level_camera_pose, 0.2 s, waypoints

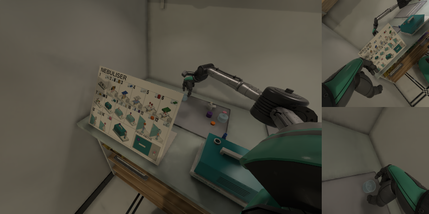R 193 413 672, -1 100 -1, -27 1 96, 35, tips 15 12 124, 15 81 125, 6 44 75, -10 40 66, -21 39 60. L -390 129 192, 0 100 -2, -66 -1 -75, 38, tips 15 -20 124, 24 -73 125, 6 -73 125, -10 -40 66, -22 -39 59. Base. Head -31 33. Camera 1308, 4 63 77, 100 -6 0
R548603418499600499473501596035t500500500i500500500m500500500r500500500l500500500 L403532298500600498434499425038t500500500i500500500m500500500r500500500l500500500 B500500500 E500500

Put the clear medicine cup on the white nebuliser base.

R548604418499600500474500597036r500500499 Lt501500500l500500499
